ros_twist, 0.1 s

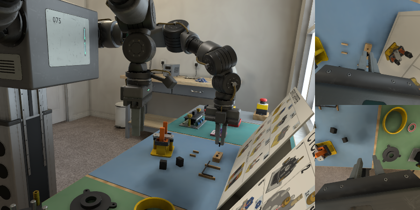R 440 -138 160, 0 0 -100, 11 -99 0, 30. L 651 115 64, 0 0 -100, 99 -16 0, 7. Base. Camera 654 -676 361, -28 93 -23, 95 30 4

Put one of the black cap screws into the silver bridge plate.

right_twist: {linear: {x: 0.000, y: 0.000, z: 0.000}, angular: {x: 0.00, y: 0.00, z: 0.00}}
right_gripper: {position: 0.030}
left_twist: {linear: {x: -0.078, y: -0.009, z: 0.051}, angular: {x: 0.03, y: 0.01, z: 0.54}}
left_gripper: {position: 0.000}
cmd_vel: {linear: {x: 0.000, y: 0.000}, angular: {z: 0.00}}
